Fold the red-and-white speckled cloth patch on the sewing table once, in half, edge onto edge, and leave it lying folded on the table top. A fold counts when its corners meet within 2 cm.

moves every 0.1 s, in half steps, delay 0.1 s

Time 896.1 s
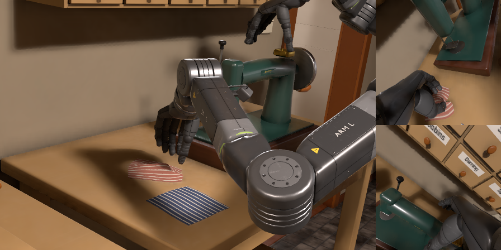C516 R553538583500600500421500562096t515488623i521606624m504606625r487607622l472604602e621516625 L504593521493600501533503406029t515475625i521431626m504432626r487431622l473430609e542570430

L506496498504464505500
L506496498503462503500
L508498499503462503500
L508500499506464504500
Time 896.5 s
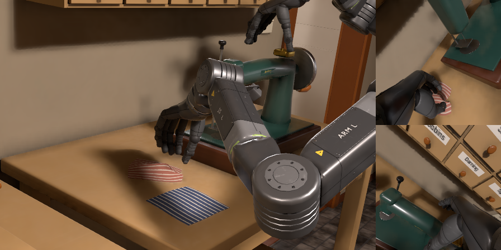C516 R553538583500600500421500562096t515488623i521606624m504606625r487607622l472604602e621516625 L505592521490599501557507418029t515475625i521431626m504432626r487431622l473430609e544572429

L508500499506464504500
L506500498506464504500
L506498500506462504500
L506500500506462504500
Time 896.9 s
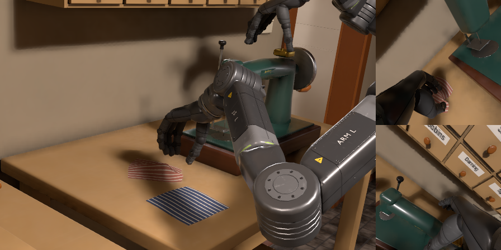C516 R553538583500600500421500562096t515488623i521606624m504606625r487607622l472604602e621516625 L506593520486599503574512434029t515475625i521431626m504432626r487431622l473430609e545577432

L506500500506462504500
L508502499505464502500
L508504499505464502500
L506506498505464502500
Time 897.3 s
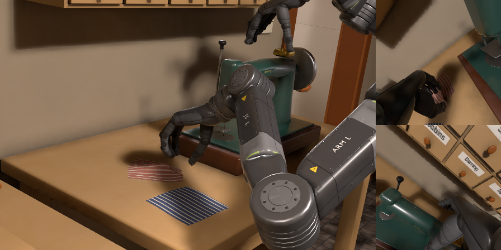C516 R553538583500600500421500562096t515488623i521606624m504606625r487607622l472604602e621516625 L507593520483599503589516458029t515475625i521431626m504432626r487431622l473430609e546583438

L506504498506466504500
L506504500505470502500
L504502501504480501500
L503500501503490501500
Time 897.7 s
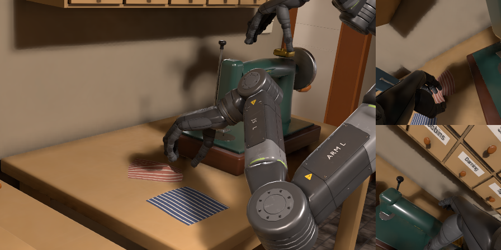C516 R553538583500600500421500562096t515488623i521606624m504606625r487607622l472604602e621516625 L507595520481598503596519480029t515475625i521431626m504432626r487431622l473430609e547589444

hold
hold
L502496499496514499500t500501500i500499500m500498500r500498500l500498500
L500494500493528498500
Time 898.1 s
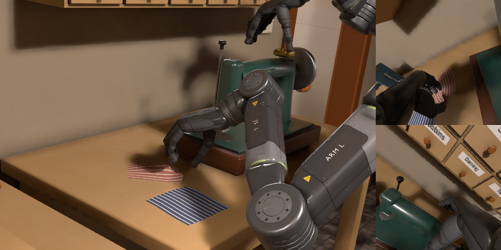C516 R553538583500600500421500562096t515488623i521606624m504606625r487607622l472604602e621516625 L507595520481598504596520482029t515475625i521431626m504432626r487431622l473430609e547588443

L498492501492536496500l500498500
L496492501492538496500
L496492501492540496500
L496494501494540496500
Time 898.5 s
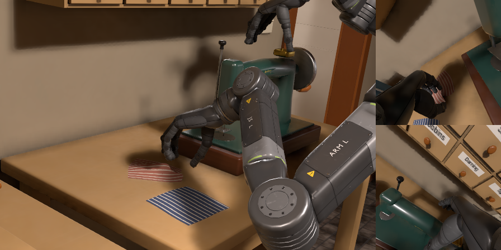C516 R553538583500600500421500562096t515488623i521606624m504606625r487607622l472604602e621516625 L506594520484599502587515453031t515476625i521430626m504430626r487429622l473427610e546582436

L496494501494538496500
L499494503494538496500
L499496503494540496500
L496496501494540496500
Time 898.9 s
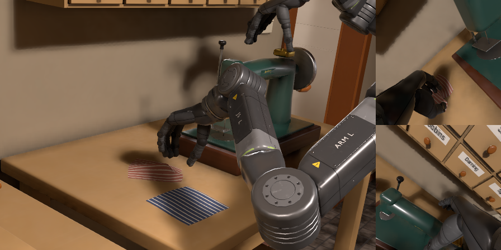C516 R553538583500600500421500562096t515488623i521606624m504606625r487607622l472604602e621516625 L506594521488599501571509430031t515476625i521430626m504430626r487429622l473427610e544576431

L496496501496538495500
L496496501496538495500
L498498501496538495500
L498498501497538497500
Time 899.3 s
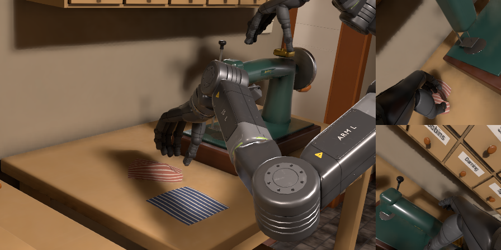C516 R553538583500600500421500562096t515488623i521606624m504606625r487607622l472604602e621516625 L505593521492600501548504412031t515476625i521430626m504430626r487429622l473427610e543571429

L498498501497538497500
L496498501496540495500
L496500501498540494500
L499502503498540494500
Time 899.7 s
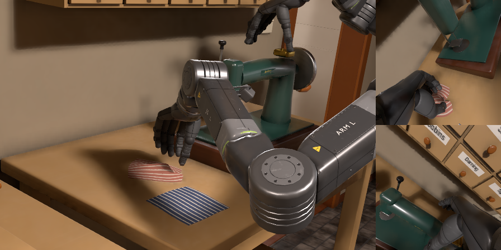C516 R553538583500600500421500562096t515488623i521606624m504606625r487607622l472604602e621516625 L504594521495600500525501403031t515476625i521430626m504430626r487429622l473427610e541569431

L498502501498538494500
L498504501498538494500
L498514501499538496500
L498522501499536498500
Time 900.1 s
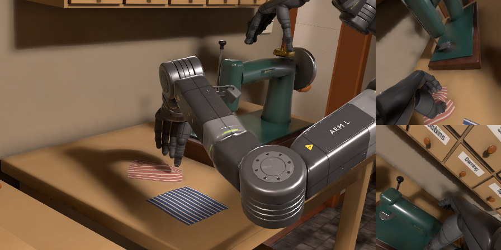C516 R553538583500600500421500562096t515488623i521606624m504606625r487607622l472604602e621516625 L503596521500600500494500400031t515476625i521430626m504430626r487429622l473427610e538571436

L500528500500526500500
L500528500500514500500
L503520501
hold
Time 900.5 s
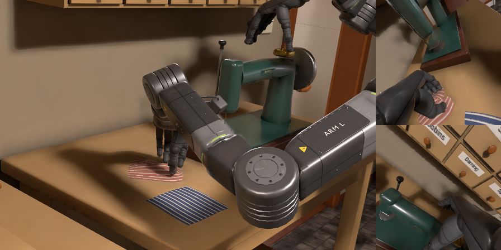C516 R553538583500600500421500562096t515488623i521606624m504606625r487607622l472604602e621516625 L502601521500600500481500402031t515476625i521430626m504430626r487429622l473427610e538573438

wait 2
L502498499
L502500499
L502502499
L502504499
Li500499500
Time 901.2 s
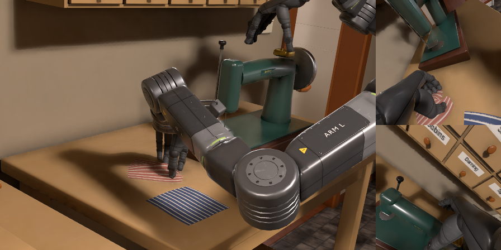C516 R553538583500600500421500562096t515488623i521606624m504606625r487607622l472604602e621516625 L502602521500600500481500402031t515476625i521430626m504430626r487429622l473427610e538573438

L502504499
Li500499500
Lt500501500m501500500
Li500499500
Lt501501500
hold
Lt498517500i500486500m500488500r500486500l502495500
Lt497523500i499483501m500486501r501484501l503492500
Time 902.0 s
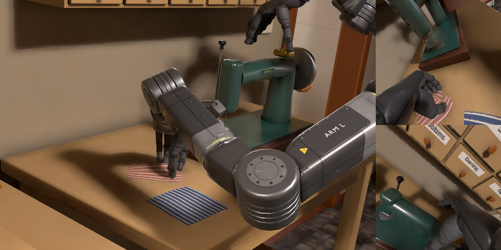C516 R553538583500600500421500562096t515488623i521606624m504606625r487607622l472604602e621516625 L502602521500600500481500402046t514484625i521423626m504424625r487421622l474424610e538573438

Li500483501m500486501r500484500l502493500
Li500487499m500486500r500489499l500494500
Li500492499m500489500l499495500
Ll499495500
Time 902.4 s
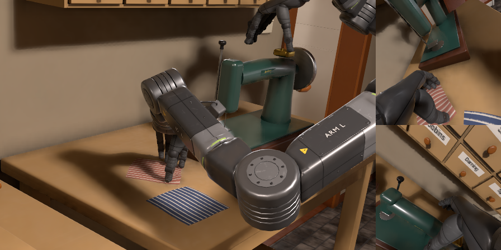C516 R553538583500600500421500562096t515488623i521606624m504606625r487607622l472604602e621516625 L502602521500600501481501402075t512499624i521408625m504411625r488407621l474415610e538573438

L504504501r500499500l499495499
Ll499494499
Ll499494499
Ll499495499
Ll500497499
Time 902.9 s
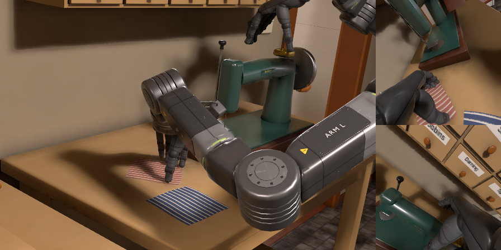C516 R553538583500600500421500562096t515488623i521606624m504606625r487607622l472604602e621516625 L502602521500600501481501402075t512499624i521407625m504411625r487406621l473408608e538573438

hold
hold
L503490501t503496500i500506500m500505500r500506500l500505502
L503482501497500499500t503490500i500511500r500511500l500510502
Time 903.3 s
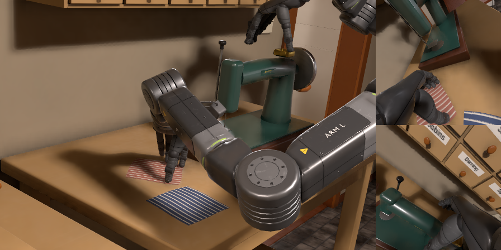C516 R553538583500600500421500562096t515488623i521606624m504606625r487607622l472604602e621516625 L502602521500600500481500402073t512498624i521409625m504411625r488408621l473407608e538573438

L501478504497496499500t503490500i500505500r500506500l500507502
L505480507498490501500t501496500i500505500m500504500r500505500l500504500
L503484509500486500500i500501500m500501500r500504500l500503500
L503488509500484500500t501486499i500510500m500504500r500502500l500501500
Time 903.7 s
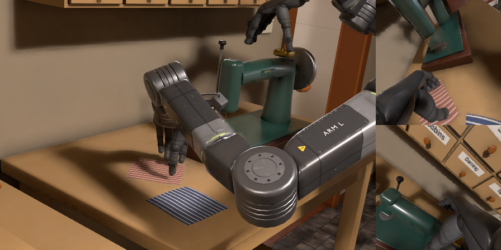C516 R553538583500600500421500562096t515488623i521606624m504606625r487607622l472604602e621516625 L503598522501600499487499401058t515490624i521417625m504417625r488417621l473416609e537572438

Lt500499500i500501500m500501500
L503496503t500491499i500505500m500503500
Lt500505500i500497500m500499500
hold
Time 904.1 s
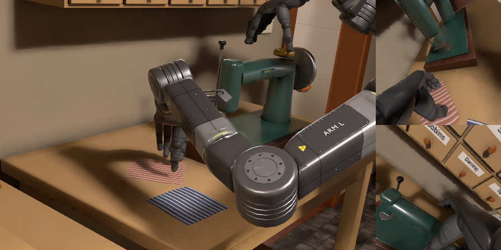C516 R553538583500600500421500562096t515488623i521606624m504606625r487607622l472604602e621516625 L503598523501600499491499400050t515484624i521420626m504419625r488417621l473415610e537572438

hold
Lt500503500
L502498499
L504508501501500502500
L506516500
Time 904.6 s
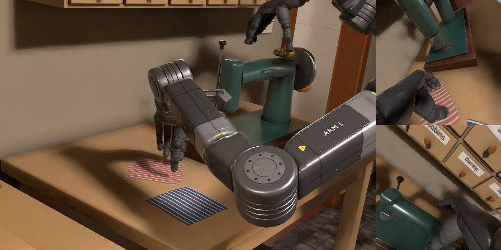C516 R553538583500600500421500562096t515488623i521606624m504606625r487607622l472604602e621516625 L503598523501600499491499400055t515488624i521419625m504418625r488417621l473415610e538572438

L506516500501500502500
L506512500
L504506501
hold
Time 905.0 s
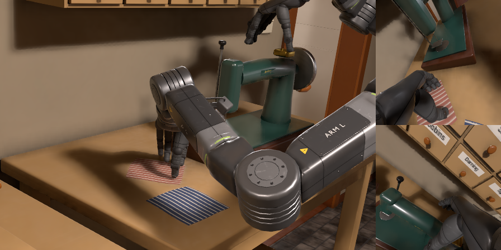C516 R553538583500600500421500562096t515488623i521606624m504606625r487607622l472604602e621516625 L503601523500600500491500400055t515488624i521419625m504418625r488417621l473415610e539573437

hold
hold
L503500501
L503502501
L503504501
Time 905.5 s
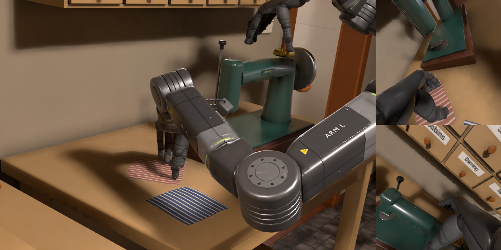C516 R553538583500600500421500562096t515488623i521606624m504606625r487607622l472604602e621516625 L503602523500600500491500400055t515488624i521419625m504418625r488417621l473415610e539573437

L502506499i500499500
hold
hold
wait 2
Lt502483501i500511501m499511501r500512500l498509501
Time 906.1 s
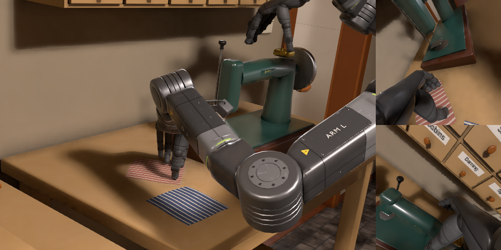C516 R553538583500600500421500562096t515488623i521606624m504606625r487607622l472604602e621516625 L503602523500600501491501400055t515488624i521419625m504418625r488417621l473415610e539574437

Lt502482501i501510501m499510502r499511501l498513501
Li500511500m500510501r500511501l499512501
Lt501492499i500511499m500511499r500510500l501509499
hold
